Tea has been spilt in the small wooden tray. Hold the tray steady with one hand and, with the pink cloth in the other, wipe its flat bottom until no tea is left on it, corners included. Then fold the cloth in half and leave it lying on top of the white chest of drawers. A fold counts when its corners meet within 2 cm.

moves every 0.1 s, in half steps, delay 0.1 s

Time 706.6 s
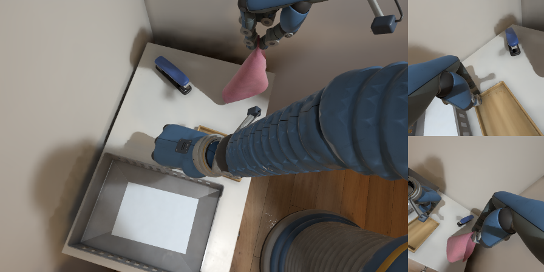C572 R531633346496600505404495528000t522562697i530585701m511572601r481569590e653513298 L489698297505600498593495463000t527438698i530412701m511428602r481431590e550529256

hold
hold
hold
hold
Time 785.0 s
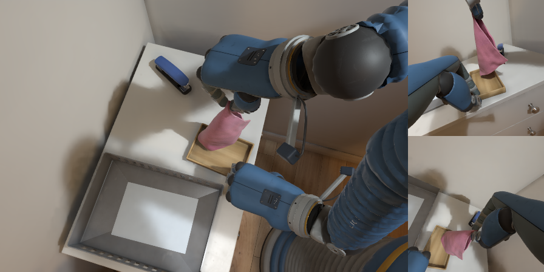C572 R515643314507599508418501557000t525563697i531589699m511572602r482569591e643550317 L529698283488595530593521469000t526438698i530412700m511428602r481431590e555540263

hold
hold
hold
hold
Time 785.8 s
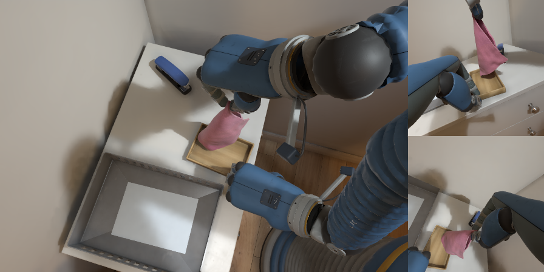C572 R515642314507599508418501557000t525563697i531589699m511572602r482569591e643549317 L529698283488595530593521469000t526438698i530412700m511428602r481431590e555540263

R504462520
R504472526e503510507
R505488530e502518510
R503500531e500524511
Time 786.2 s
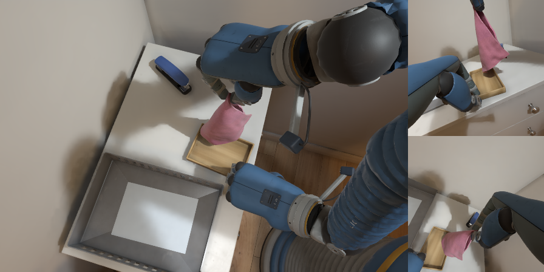C572 R515638318507599508418501557000t525563697i531589699m511572602r482569591e645548318 L529698283488595530593521469000t526438698i530412700m511428602r481431590e555540263

R502512523e497526508
R500520511
R497526497
R494528490
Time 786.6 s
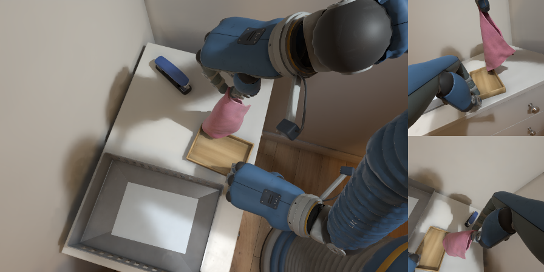C572 R515640321507599508418501557000t525563697i531589699m511572602r482569591e645550319 L529698283488595530593521469000t526438698i530412700m511428602r481431590e555540263

R491528482
R487524477
R485522473
R485518473
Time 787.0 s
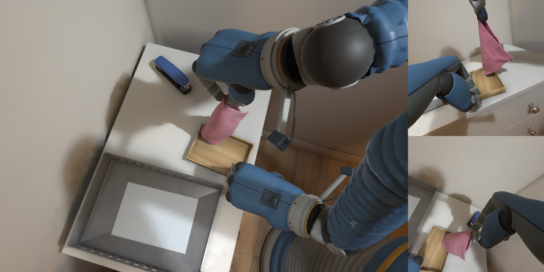C572 R513646318507599508418501557000t525563697i531589699m511572602r482569591e642552317 L528698283488595530593521469000t526438698i530412700m511428602r481431590e555540263

R490512480
hold
hold
hold
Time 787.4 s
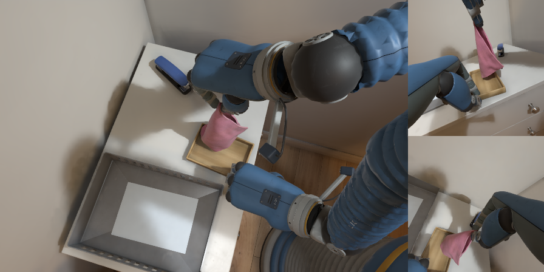C572 R511648315507599508418501557000t525563697i531589699m511572602r482569591e639553315 L528698283488595530593521469000t526438698i530412700m511428602r481431590e555540263

hold
hold
hold
hold
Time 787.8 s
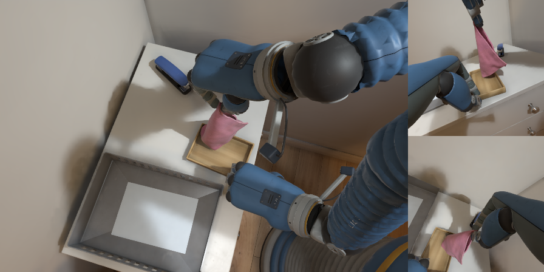C572 R511648315507599508418501557000t525563697i531589699m511572602r482569591e639553315 L529698283488595530593521469000t526438698i530412700m511428602r481431590e555540263

hold
hold
hold
hold
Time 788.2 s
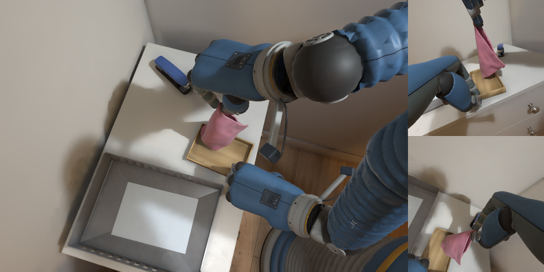C572 R511648315507599508418501557000t525563697i531589699m511572602r482569591e639553315 L529698283488595530593521469000t526438698i530412700m511428602r481431590e555540263

hold
R490498502e483524496
R478500504e475532490
R467502504
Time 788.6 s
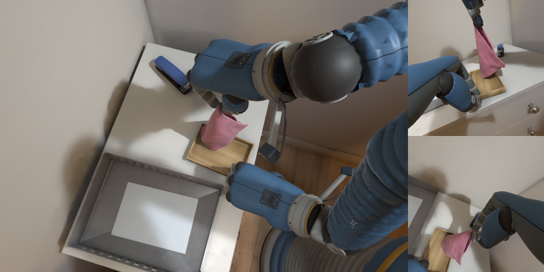C572 R509648316507599508418501557000t525563697i531589699m511572602r482569591e638555315 L529698283488595530593521469000t526438698i530412700m511428602r481431590e555540263

R464502501
R466500490499496503500
R470496477498492505500
R477496468496490506500
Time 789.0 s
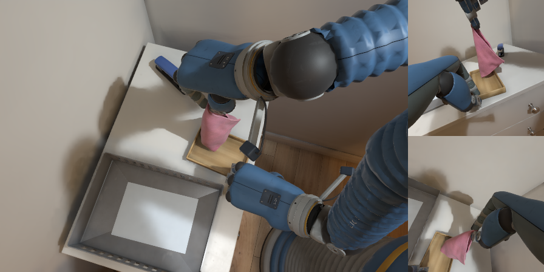C572 R503649315507600507417502556000t525563697i531589699m511572602r482569591e633558312 L528698283488595530593521469000t526438698i530412700m511428602r481431590e555540263

R480494460494490507500
R484494459494490507500e491524499
R483494457494490507500
R483496457491488505500
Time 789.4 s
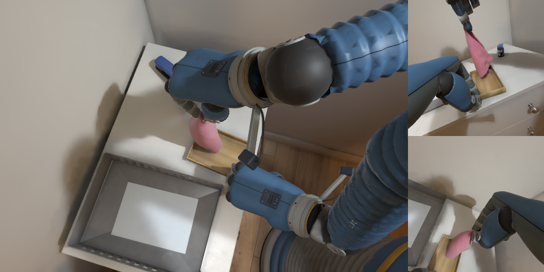C572 R499649309504600504414501551000t525563697i531589699m511572602r482569591e632560311 L529698283488595530593521469000t526438698i530412700m511428602r481431590e555540263

R483496457491488505500
R484494459491488505500
R484496459493490505500
R483496457493490505500
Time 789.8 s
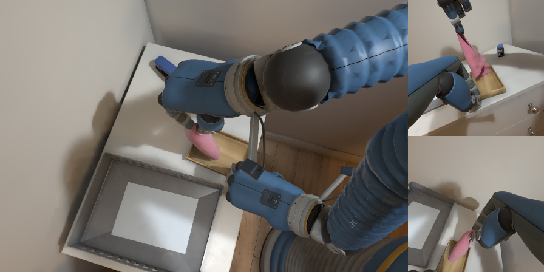C572 R495649302501600500411501545000t526563697i531589699m511572602r482569591e631561311 L529698283488595530593521469000t526438698i530412700m511428602r481431590e555540263

R486496458493490505500e488530496
R490496469
hold
hold
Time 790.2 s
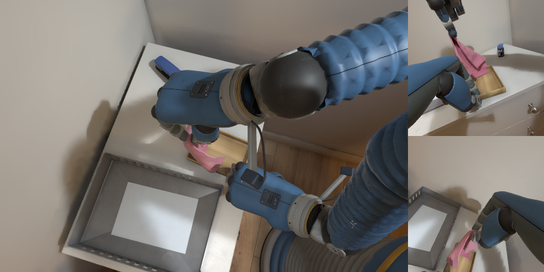C572 R493649296500600498409501541000t526563697i531589699m511572602r482569591e630563310 L528698283488595530593521469000t526438698i530412700m511428602r481431590e555540263

hold
hold
hold
hold
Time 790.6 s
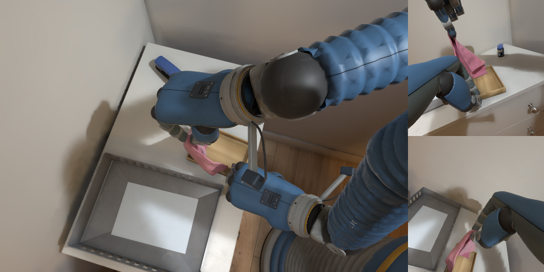C572 R493649296499600497409501541000t526563697i531589699m511572602r482569591e630564310 L529698283488595530593521469000t526438698i530412700m511428602r481431590e555540263

hold
hold
hold
hold
